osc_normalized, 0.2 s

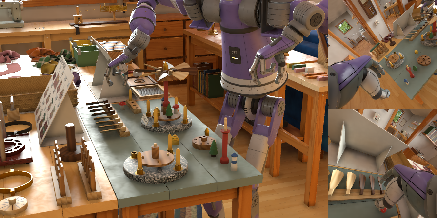R 254 -472 156, 1 0 -100, 50 -87 0, 47, tips 15 16 124, 24 78 126, 6 78 125, -10 40 66. L 360 326 327, 0 0 -100, -70 71 0, 44, tips 15 -17 124, 23 -76 125, 6 -76 126, -10 -40 66. Base. Camera 1581 1000 701, -70 -63 -32, -67 75 -2

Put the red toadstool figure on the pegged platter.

[-0.252, -0.169, -0.131, 0.001, 0.000, -0.156, 0.04, 0.000, 0.000, 0.000, 0.000, 0.000, 0.000, 0.000, 0.000, 0.000, 0.000, 0.000, 0.000, 0.000, 0.000, 0.000, 0.000, 0.000, 0.000, 0.09, 0.000, 0.000, 0.000, 0.000, 0.000, 0.000, 0.000, 0.000, 0.000, 0.000, 0.000, 0.000, 0.000, 0.000, 0.000]
